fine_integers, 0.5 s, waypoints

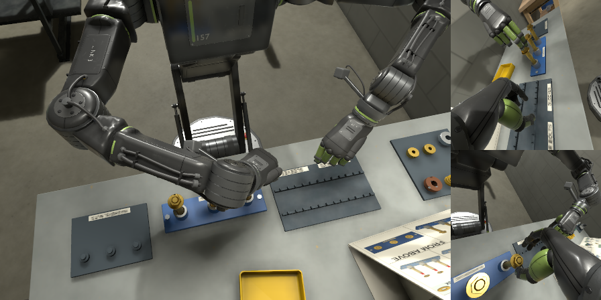R 456 -6 164, -1 0 -100, -60 80 1, 47, tips 15 16 125, 24 77 126, 7 77 125, -10 40 66, -22 39 60. L 420 206 122, 0 0 -100, -50 87 0, 19, tips 15 -23 124, 15 -71 125, 6 -43 74, -10 -40 65, -21 -39 60. Base. Camera 693 -129 786, -46 12 -88, 23 97 1
45583,-606,16382,9864,-29773,-58,4652,1537,1573,12463,2396,7728,12555,659,7722,12511,-1007,4011,6608,-2165,3933,5966,41983,20569,12237,-8142,30335,8,1867,1504,-2332,12411,1537,-7058,12504,609,-4340,7371,-963,-4049,6549,-2107,-3876,5957,0,0,0

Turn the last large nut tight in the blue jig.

45652,-627,14136,9939,-29761,-6,4721,1544,1581,12464,2397,7722,12550,659,7714,12514,-1035,4031,6549,-2138,3936,5977,41993,20457,12296,-8136,30324,22,1887,1517,-2327,12413,1487,-7081,12494,600,-4357,7400,-965,-4043,6524,-2080,-3879,5962,-1,-22,-7
